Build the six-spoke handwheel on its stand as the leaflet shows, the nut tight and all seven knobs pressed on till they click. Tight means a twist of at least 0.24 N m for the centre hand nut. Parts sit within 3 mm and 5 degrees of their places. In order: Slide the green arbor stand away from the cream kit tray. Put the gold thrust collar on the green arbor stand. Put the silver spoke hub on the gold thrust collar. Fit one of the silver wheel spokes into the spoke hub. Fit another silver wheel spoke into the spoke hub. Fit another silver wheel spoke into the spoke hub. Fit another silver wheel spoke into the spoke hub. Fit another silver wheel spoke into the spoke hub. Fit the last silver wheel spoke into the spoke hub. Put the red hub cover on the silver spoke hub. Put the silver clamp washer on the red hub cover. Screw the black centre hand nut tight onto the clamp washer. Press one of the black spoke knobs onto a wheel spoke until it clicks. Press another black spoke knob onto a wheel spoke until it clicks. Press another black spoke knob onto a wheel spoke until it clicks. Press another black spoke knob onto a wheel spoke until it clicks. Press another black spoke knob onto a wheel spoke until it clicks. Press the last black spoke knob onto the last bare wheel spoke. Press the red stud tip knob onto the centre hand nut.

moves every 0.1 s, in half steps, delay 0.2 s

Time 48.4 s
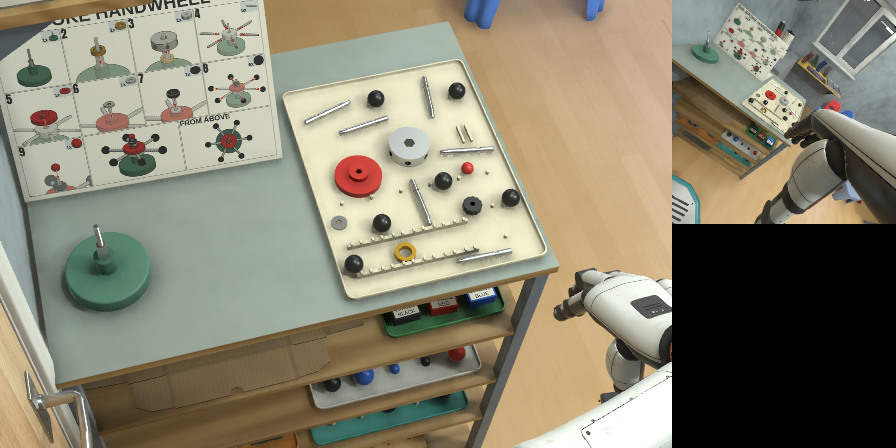C557 R589796389500600500471500596136t521485675i530648677m506649678r482650673l460647646e518718303

hold
B504498500
B513493500
B525487500
B536481500
B545477500
B550474500
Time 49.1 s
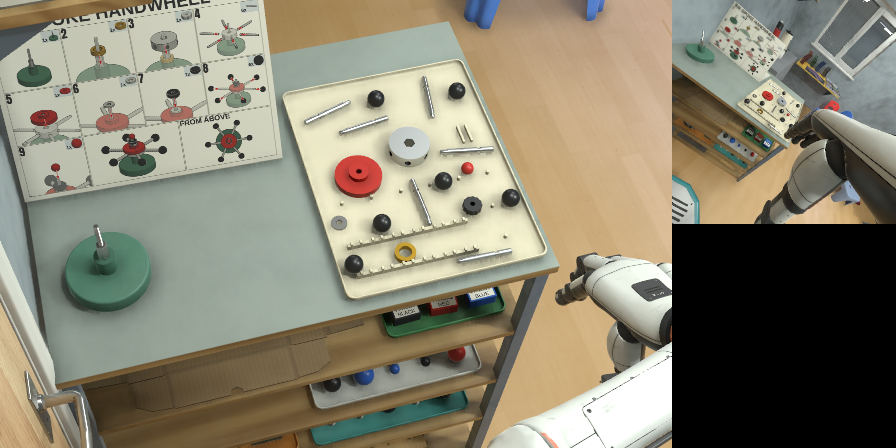C557 R591795396500600501472499596136t521485675i530648677m506649678r482650673l460647646e519718309

B553472500
B552473500
B549475500
B542478500
B533483500
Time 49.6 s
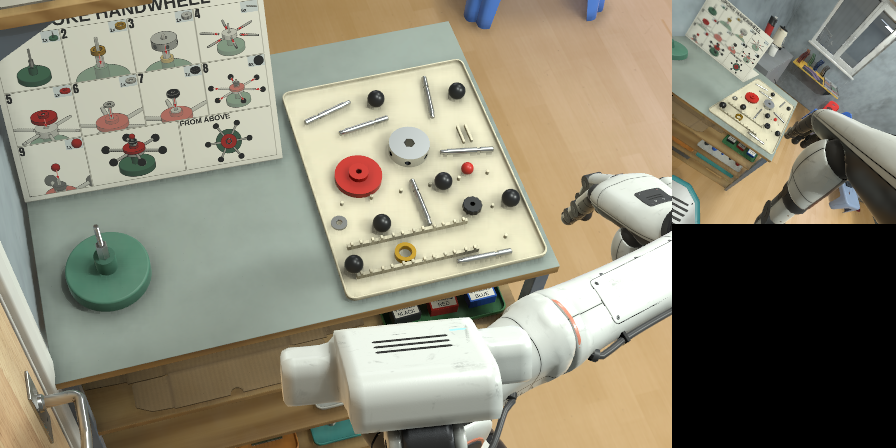C557 R597796428500600500472500596136t521485675i530648677m506649678r482650673l460647646e525718339

B521489500
B509495500
hold
hold
hold
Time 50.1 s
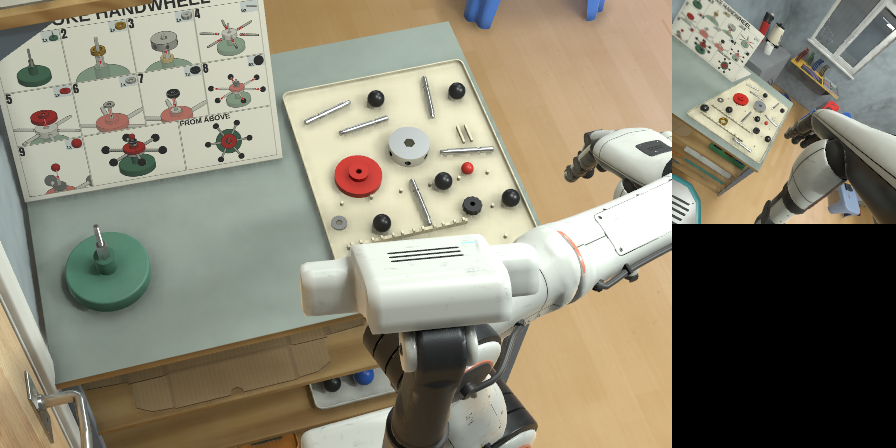C557 R599796442500600500471500596136t521485675i530648677m506649678r482650673l460647646e528718357

hold
R524468505t500502501i500498501m500498500r500498500l500499501
R543438510t500507501i500493501m500492500r500492500l500495503
R527442522500496500500t500511501i500488501m500488500r500488500l500492504
R492466537500488500500t500514500i500492499m500488500r500488500
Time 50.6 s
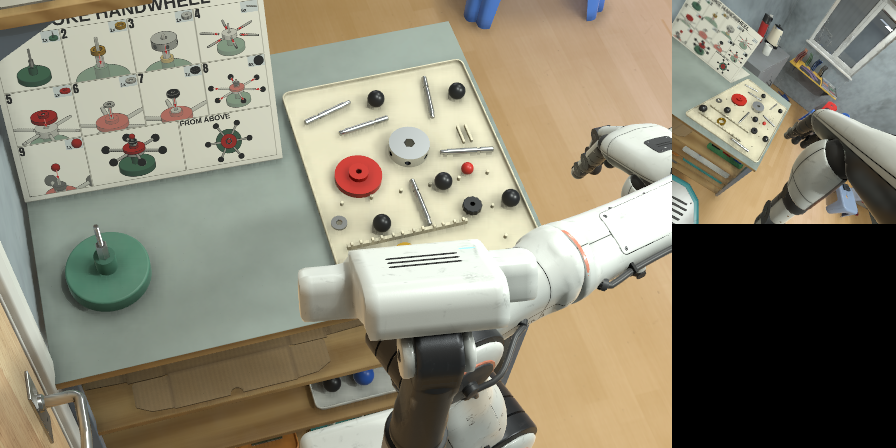C557 R602791442500600500471500596136t521486676i530646678m506648678r482648673l460646646e529717357

R447486556499476498500t500512500i500496498m500488500r500488500l501493503
R414500571499468498500t500512500i500494499m500488500r500488500
R396508572502468499500t500513500i500488500m500488500r500488500l500495502
R389512572503468501500t500513500i500488500m500488500r500488500l500492503
R384516568503468501500t500511500i500488500m500488500r500488500l500488503
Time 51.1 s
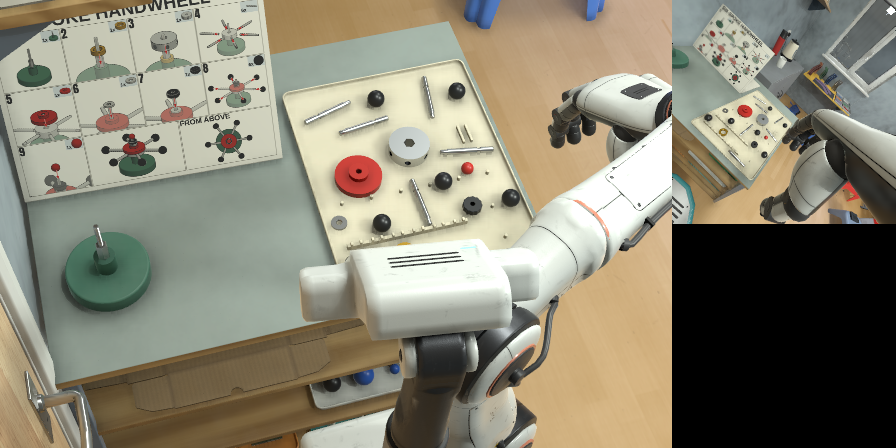C557 R592785456501600499453502588101t521507677i530631678m506627678r482627673l461635652e537715358

R382520564504470502500t500510500i500488500m500488500r500488500l500485502
R380518557504472502500t500508500i500488500m500495500r500495500l500486501
R381516549504474502500t500502500i500495500m500495500r500496500l500495500
R379516543505474504500t500502500i500496500l500495500
R376518538503476505500t500501500i500498500m500499500l500497500
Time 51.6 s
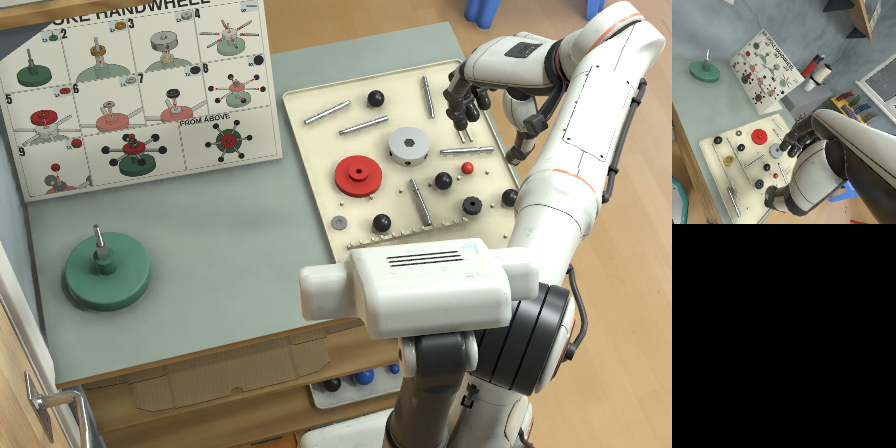C557 R560790474503600498430504571066t521523677i530610678m506611678r482611673l461615655e546714359

R374522535503478505500t500509499i500494499m500498499
R369526533503478505500t500501500i500499500m500499500
R372526522502480503500i500501500
R370524511502480503500m500501501
R372522503503482505500
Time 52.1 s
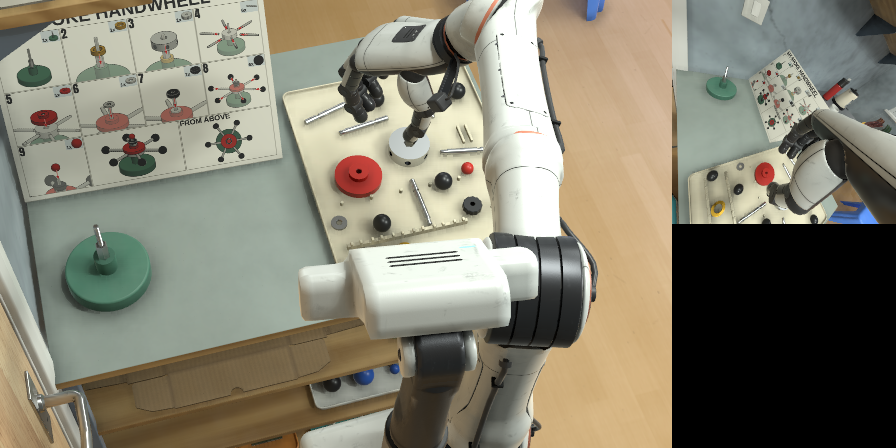C557 R525796484503600498416504554058t521527676i530606678m506608678r482609673l461612655e551713369

R374522500503482505500
R373524493503482505500
R374526486503484505500
R374524479503486505500
R378524474503486505500
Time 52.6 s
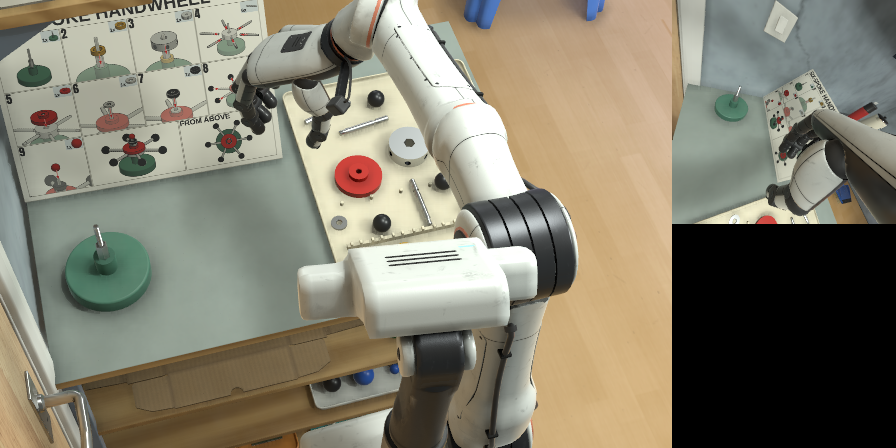C557 R489803484503600499408504538062t521525676i530608678m506608678r482609673l461612655e549714380

R376524466501484506500
R377524461501484506500
R381526452501484506500
R383526443501484506500
R389524438501484506500
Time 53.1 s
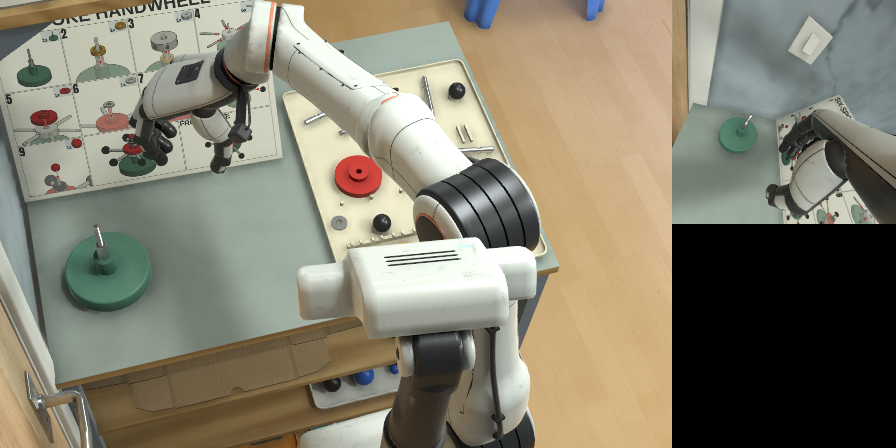C557 R455810475503600500403503524062t521525676i530608678m506608678r482609673l461612655e541716389

R396526434500486504500
R419532436500490504500
R443538446500492504500
R472552468
R494568490
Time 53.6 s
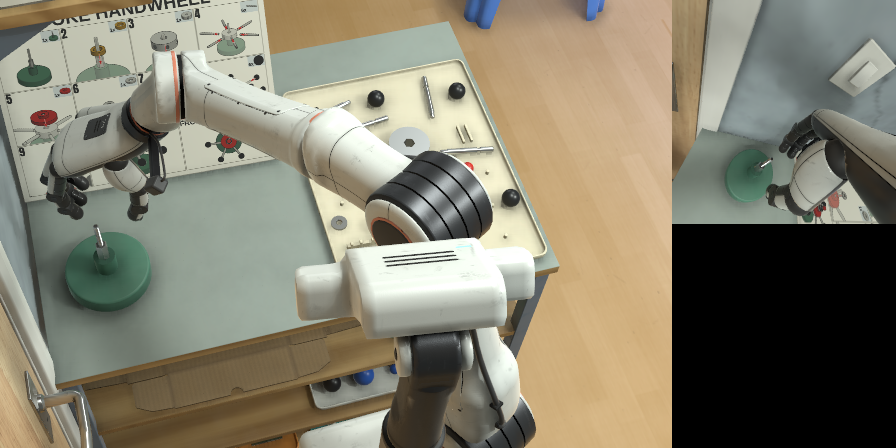C557 R428819459502600500401502511062t521525676i530608678m506608678r482609673l461612655e530718392

R503572498
R504562500
R504536500
hold
hold
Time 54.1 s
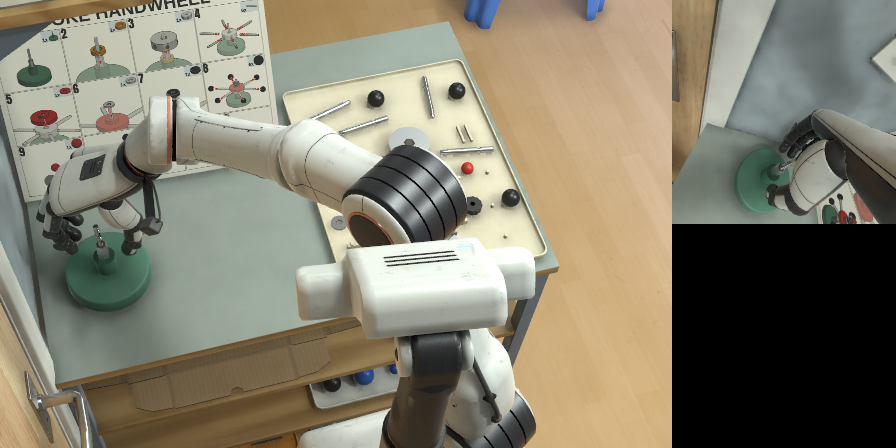C557 R425836456501600500401501510062t521525676i530608678m506608678r482609673l461612655e525721396

R503498498
R503502498
R503520498
R505540497
R505542497
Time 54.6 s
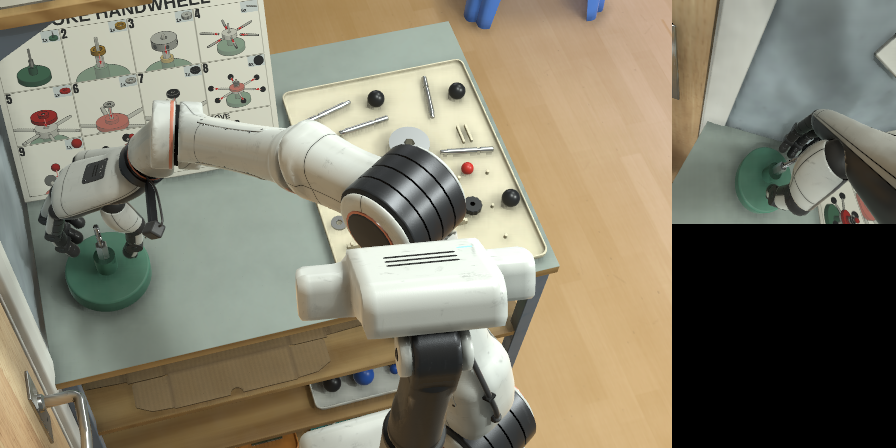C557 R425837456500600500401500510062t521525676i530608678m506608678r482609673l461612655e524721397

R504530500
R504514500
hold
hold
hold
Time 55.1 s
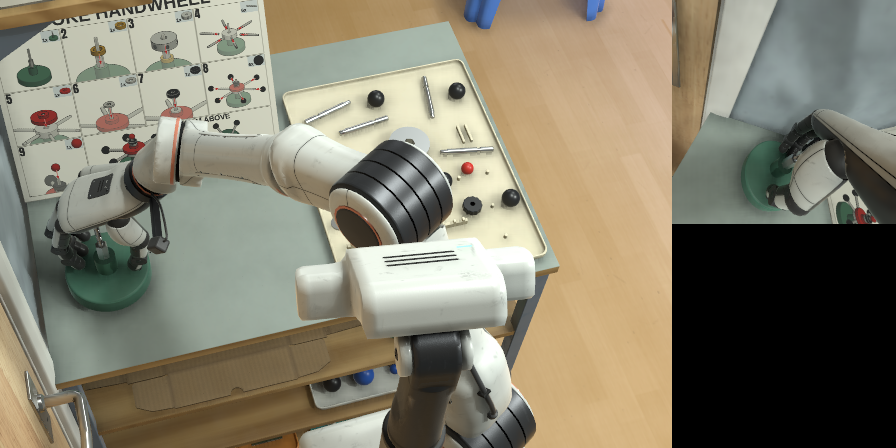C557 R426846456500600500401500510062t521525676i530608678m506608678r482609673l461612655e522723399

hold
hold
R503496498
hold
R503496498
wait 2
Rt500503500i500498500m500496499r500497500l500498500
Rt500505500i500496500m500494499r500495500l500495500
Ri500496500r500495500
